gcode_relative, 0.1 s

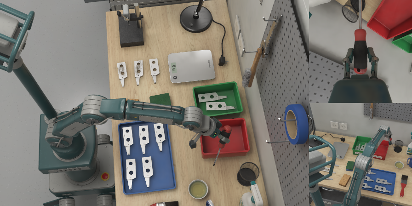R 708 -152 262, 63 -16 -76, -32 84 -44, 33. Base. Camera 468 -698 1814, -1 42 -91, 99 -9 -5

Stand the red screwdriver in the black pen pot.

G91 G1 X20.4 Y-5.1 Z1.8 A0.4 B-5.0 C0.0 S0.0
